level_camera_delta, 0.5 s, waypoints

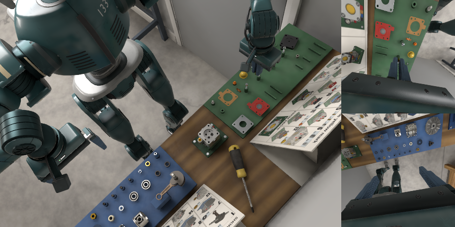R -333 590 162, 0 100 0, -74 0 -67, 110. L 116 784 482, 0 100 0, -68 0 73, 6. Base. Camera 888, -18 89 41, 98 20 0

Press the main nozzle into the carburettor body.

R500500500 L378498354500500500495 B500500500
